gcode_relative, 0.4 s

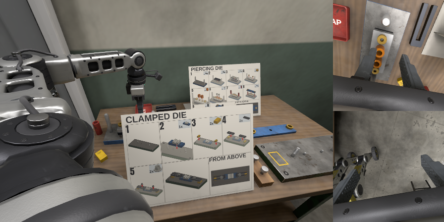R 305 -461 369, 0 0 -100, 0 -100 0, 110. L 327 544 167, 1 0 -100, -52 -85 0, 42. Base. Head 52 36. Camera 94 69 521, 50 64 -58, 79 -62 0

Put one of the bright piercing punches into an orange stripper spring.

T2 G91 G1 X26.8 Y-38.5 Z79.9 A0.1 B-0.2 C1.7 S42.2
